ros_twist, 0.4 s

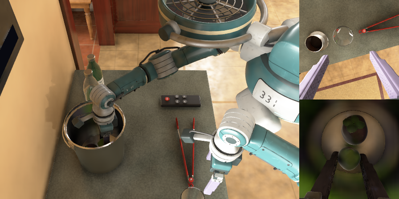R 423 -373 62, 11 0 -99, -40 -91 -4, 40. L 350 -17 248, -2 -10 -99, -82 -57 7, 80. Camera 703 122 946, -46 -46 -76, -71 71 0

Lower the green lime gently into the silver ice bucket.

right_twist: {linear: {x: -0.017, y: 0.006, z: -0.062}, angular: {x: 0.05, y: 0.13, z: 0.00}}
right_gripper: {position: 0.035}
left_twist: {linear: {x: 0.000, y: 0.000, z: 0.000}, angular: {x: 0.00, y: 0.00, z: 0.00}}
left_gripper: {position: 0.080}
